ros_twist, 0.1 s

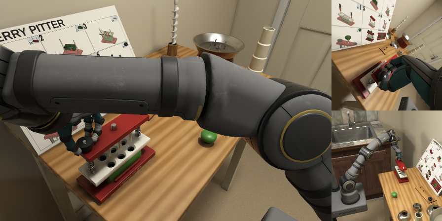R 511 160 148, 0 0 -100, 22 -98 0, 25, tips 10 20 105, 21 58 105, 5 58 105. Base. Camera 230 303 456, 45 -64 -62, -79 -61 5

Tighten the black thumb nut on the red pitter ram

twist: {linear: {x: 0.000, y: -0.007, z: -0.006}, angular: {x: 0.01, y: 0.01, z: 2.03}}
gripper: {position: 0.030}
thumb: {thumb_x: 0.003, thumb_y: -0.014, thumb_z: 0.000}
index: {index_x: 0.002, index_y: 0.024, index_z: -0.001}
middle: {middle_x: -0.001, middle_y: 0.022, middle_z: 0.000}
cmd_vel: {linear: {x: 0.000, y: 0.000}, angular: {z: 0.00}}
